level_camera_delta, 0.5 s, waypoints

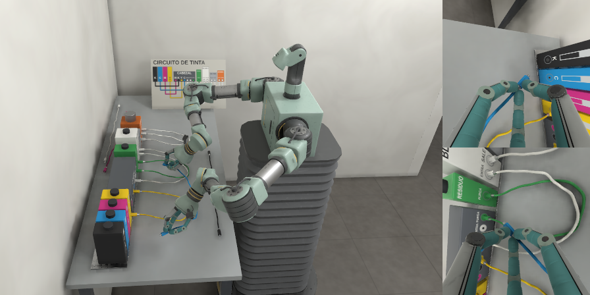R -186 1089 1450, -60 77 24, 71 64 -28, 9, tips 0 -21 147, 8 -1 144, -8 -1 144. L -142 1088 1046, -53 77 -36, -65 -64 -41, 8, tips 0 20 147, 8 0 144, -8 1 143. Base. Camera 1181, 3 56 83, 100 -4 0

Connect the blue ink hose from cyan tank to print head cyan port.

R431527412499454500497t499501499i487498493m514497493 L420528500501546500501t500500499i485504492m516505491 B500500500
